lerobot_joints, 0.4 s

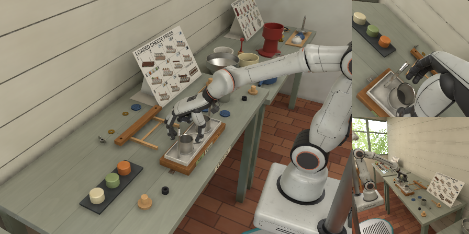R joints 3 -17 135 8 29 -29, 510 26 941, 1 1 -100, 99 13 2, 76, tips 21 17 176, 34 115 178, 9 115 178, -14 57 94, -30 55 83. Torso joints 419. Camera 95 1032 1772, 34 -75 -56, -91 -41 0
{"j1.pos": 2.8, "j2.pos": -16.6, "j3.pos": 134.7, "j4.pos": 8.3, "j5.pos": 29.2, "j6.pos": -29.5, "grip.pos": 56, "thumb_x.pos": 20.9, "thumb_y.pos": 17.2, "thumb_z.pos": 176.4, "index_x.pos": 34.2, "index_y.pos": 114.9, "index_z.pos": 178.1, "middle_x.pos": 8.9, "middle_y.pos": 115.0, "middle_z.pos": 177.8, "ring_x.pos": -14.1, "ring_y.pos": 56.9, "ring_z.pos": 93.5, "little_x.pos": -30.1, "little_y.pos": 54.8, "little_z.pos": 83.5, "t1.pos": 418.7}

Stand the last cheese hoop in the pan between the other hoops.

{"j1.pos": 11.6, "j2.pos": -13.6, "j3.pos": 127.3, "j4.pos": 7.5, "j5.pos": 35.4, "j6.pos": -33.5, "grip.pos": 56, "thumb_x.pos": 20.9, "thumb_y.pos": 17.3, "thumb_z.pos": 176.4, "index_x.pos": 33.3, "index_y.pos": 114.9, "index_z.pos": 178.1, "middle_x.pos": 8.9, "middle_y.pos": 114.5, "middle_z.pos": 177.8, "ring_x.pos": -14.1, "ring_y.pos": 57.1, "ring_z.pos": 93.3, "little_x.pos": -30.0, "little_y.pos": 55.1, "little_z.pos": 84.3, "t1.pos": 418.6}
